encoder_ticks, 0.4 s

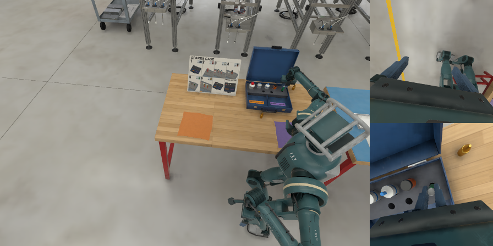R joints 105 120 -97 69 73 -81 34, 97 -806 82, 3 -25 -97, -100 -9 0, 16. L joints 14 101 7 130 112 -99 41, 289 352 216, 0 0 -100, 0 -100 0, 110. Torso joints 332. Base. Camera 469 713 1272, 20 -59 -79, -95 -31 0
3243,3412,950,2830,2874,1126,2436,16,2203,3197,2131,3529,3323,925,2518,110,332,0,0,2048

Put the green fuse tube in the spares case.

3245,3410,945,2825,2875,1130,2435,11,2204,3197,2131,3529,3323,925,2518,110,332,0,0,2048
